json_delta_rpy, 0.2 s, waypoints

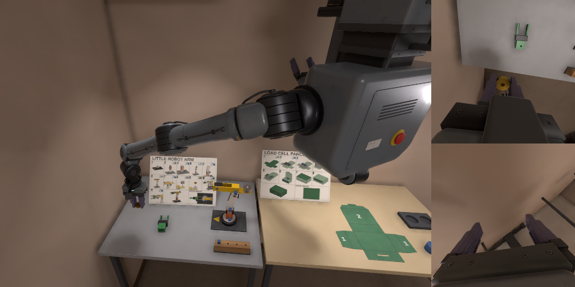R 502 -247 840, 68 0 73, 0 100 0, 94. L 466 620 254, 0 0 -100, -48 -87 0, 28. Base. Camera -361 591 1017, 79 -35 -50, -40 -92 1

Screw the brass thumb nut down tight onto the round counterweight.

{"right": {"position": {"x": 0.0, "y": 0.0, "z": 0.4}, "rotation": {"roll": -0.3, "pitch": 0.3, "yaw": -0.1}}, "left": {"position": {"x": -3.4, "y": -20.1, "z": 3.5}, "rotation": {"roll": -0.3, "pitch": -0.1, "yaw": 0.0}, "grip": 0.22}, "base": {"forward": 0.2, "left": 0.2, "turn_left": 0.0}}
